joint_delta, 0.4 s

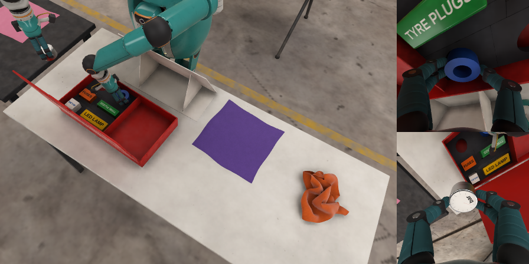R joints 104 49 -61 72 96 -109 -9, 539 -166 307, 0 0 -100, 55 84 0, 43, tips 0 -31 145, 12 30 146, -12 29 146. L joints 113 23 -115 77 -57 70 -61, 436 29 44, -20 18 -96, -56 -83 -4, 56, tips 0 37 146, 12 -36 146, -12 -36 146. Torso joints 476. Base. Camera 904 632 1041, -43 -19 -88, -49 87 6

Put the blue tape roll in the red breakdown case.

R500500500501500500501486t500515496i500487496m500488497 L482505509478512510469485t500483497i500514498m500513498 B500500500
